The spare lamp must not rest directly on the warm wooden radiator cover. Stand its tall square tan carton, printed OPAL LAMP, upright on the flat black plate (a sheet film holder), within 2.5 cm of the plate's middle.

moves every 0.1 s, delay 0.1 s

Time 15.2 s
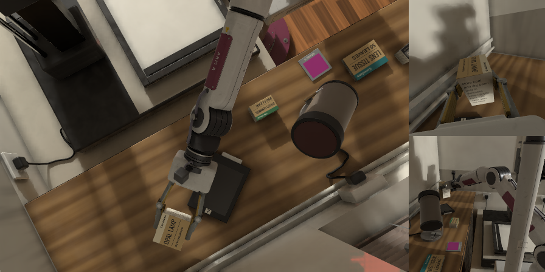C584 R485718221470538413406500533066

R555505545500485500500
R553505543501487500500
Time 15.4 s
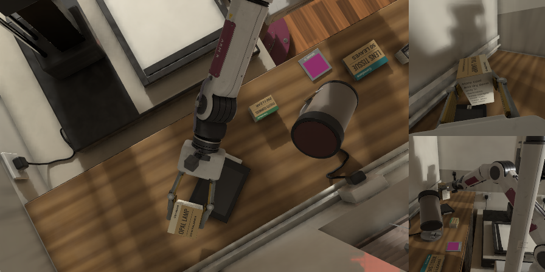C584 R493718228476538410403500525066

R548505540501488499500
R541505533501490499500
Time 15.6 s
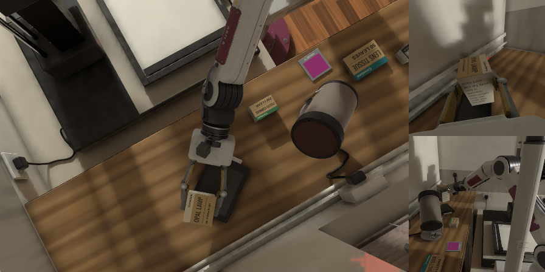C584 R501719234482538409402500519066

R533504527501492499500
R523503518500494500500
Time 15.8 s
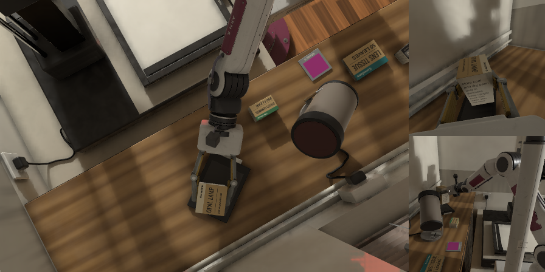C584 R508719239487538408401500514066

R515502511
R508501506
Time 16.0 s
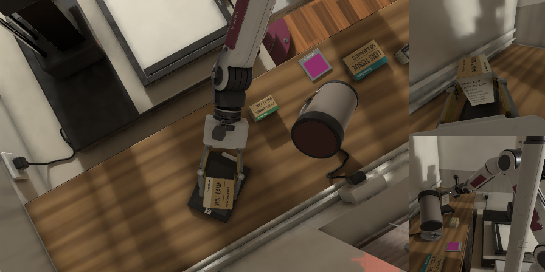C584 R511720242490538408401500511066

hold
hold
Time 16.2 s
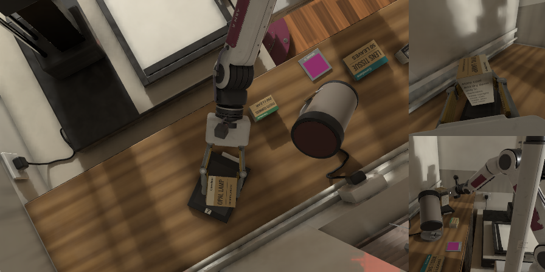C584 R512720242491538408400500510066

hold
hold
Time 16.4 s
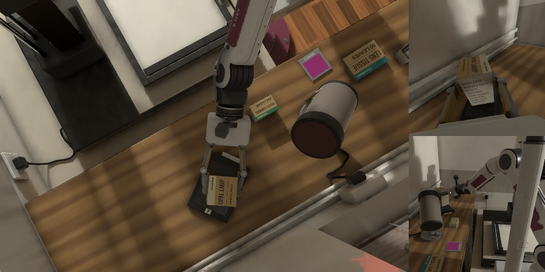C584 R513720243491538408400500510066

R500506500
R499512500
R499518500
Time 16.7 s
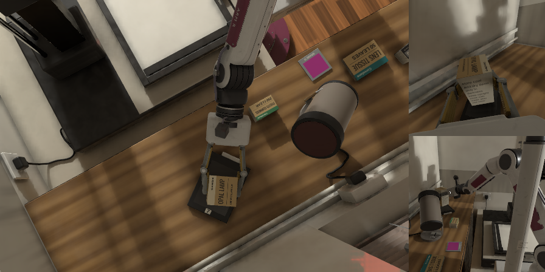C584 R513720243491538408400500510066

R499520500
R500519500
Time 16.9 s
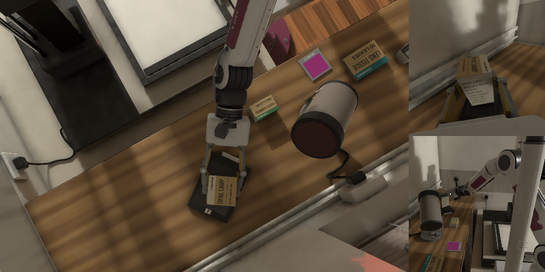C584 R513723243491538408400500510066

R500515500
R500511500
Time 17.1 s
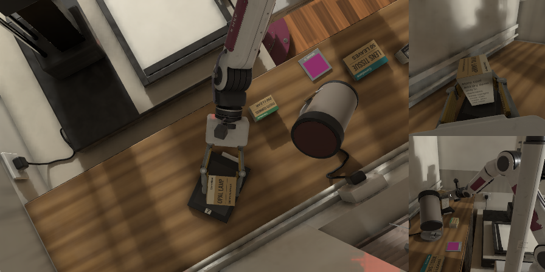C584 R512726243491538408400500510066

R500507500
hold
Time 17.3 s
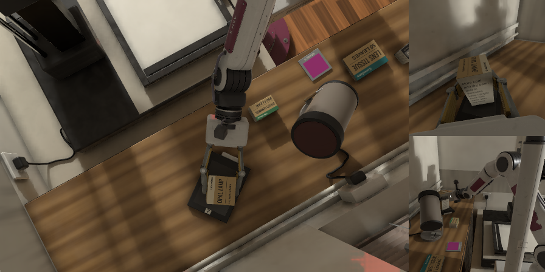C584 R512728243491538408400500510066

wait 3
R500501500501500500540
R500501500501500500540
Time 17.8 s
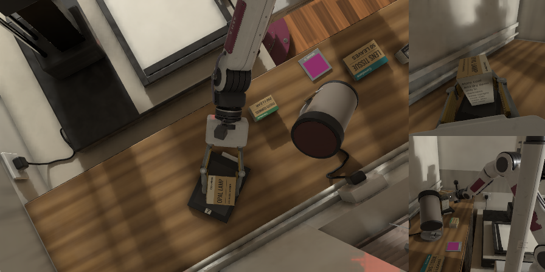C584 R512728243491538408400500510066

R500501500500500500540
R500501500500500500540
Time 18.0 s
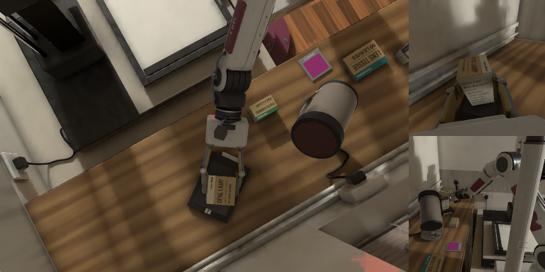C584 R512728243491538408400500510066

R500501500500500500540
R501500500500500500526
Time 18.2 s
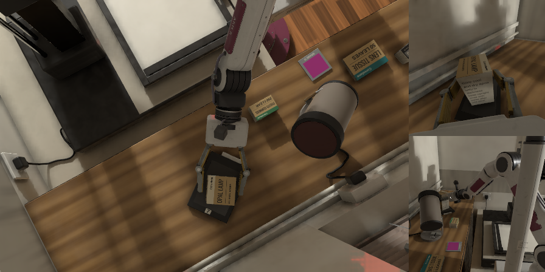C584 R512729243491538408400500510103

hold
hold
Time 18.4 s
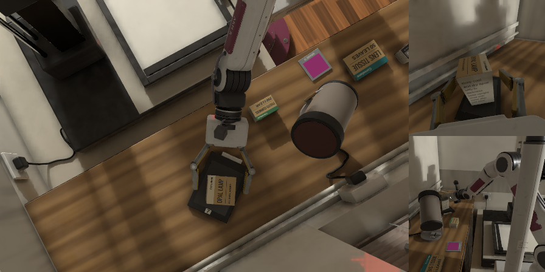C584 R513729243491538408400500510115

R500499501
R500496506
R501492513
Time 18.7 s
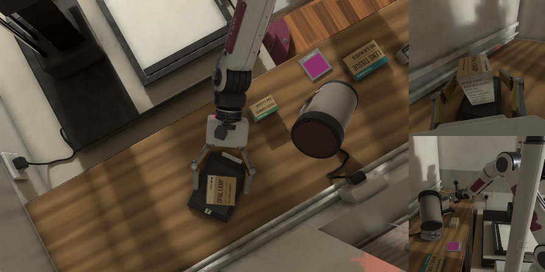C584 R513729243491538408400500510115

R502485523
R503480532
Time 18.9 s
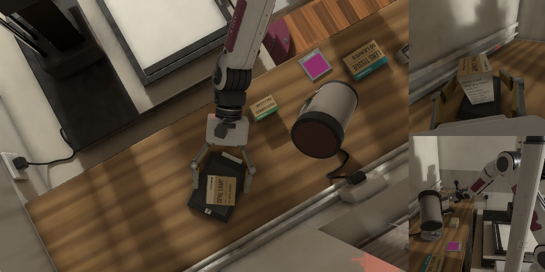C584 R513728244491538408400500510115

R504475541
R504472546
